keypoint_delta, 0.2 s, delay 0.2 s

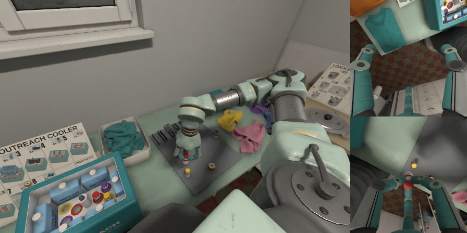R 46 522 352, -3 100 1, 85 2 52, 15, tips 0 -16 145, 13 7 145, -14 7 145. L -605 190 -66, 0 100 0, 79 0 62, 142, tips 0 82 147, 71 -41 147, -71 -41 147. Base. Head -38 41. Camera 732, 0 66 75, 100 0 0

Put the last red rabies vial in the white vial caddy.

R396461456509499506484499491t500509495i485492491m514493492 L499500500501499499501500499 B500500500 E501500
